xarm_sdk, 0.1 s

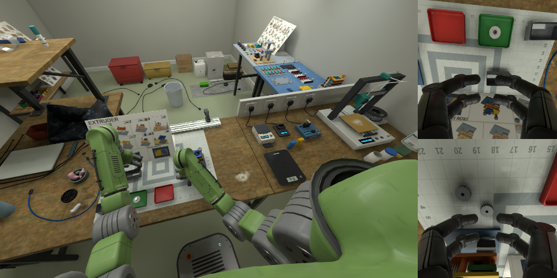R 482 -19 30, 19 -1 -98, 6 100 0, 28, tips 18 -22 130, 18 22 131, -18 22 131, -18 -22 130. L 538 249 137, 0 0 -100, 2 100 0, 22, tips 18 19 131, 18 -19 130, -18 -19 130, -18 18 130. Base. Camera 107 -21 787, 60 -19 -78, -29 -96 0
right.set_servo_cartesian([482.2, -19.2, 30.1, 179.8, 11.0, 176.3])
right.set_gripper_position(190)
right.move_thumb(18.4, -21.9, 130.3)
right.move_index(18.4, 22.2, 130.5)
right.move_middle(-18.4, 22.0, 130.5)
right.move_ring(-18.4, -21.8, 130.1)
left.set_servo_cartesian([538.3, 249.2, 137.0, 180.0, 0.0, 179.1])
left.set_gripper_position(150)
left.move_thumb(18.4, 19.2, 130.5)
left.move_index(18.4, -19.0, 130.2)
left.move_middle(-18.4, -19.0, 130.2)
left.move_ring(-18.4, 18.4, 130.1)
base.move(0.0, 0.0, 0.0)

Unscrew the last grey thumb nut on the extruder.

right.set_servo_cartesian([483.0, -18.6, 80.5, 179.9, 10.9, 176.2])
right.move_thumb(18.2, -22.0, 130.4)
right.move_index(18.4, 22.4, 130.3)
right.move_middle(-18.4, 21.8, 130.0)
right.move_ring(-18.4, -21.9, 129.9)
left.set_servo_cartesian([538.2, 249.1, 137.2, 179.9, 0.0, 179.1])
left.set_gripper_position(151)
left.move_thumb(18.4, 18.9, 129.9)
left.move_index(18.4, -18.6, 130.2)
left.move_middle(-18.4, -18.6, 130.2)
left.move_ring(-18.4, 18.6, 130.2)
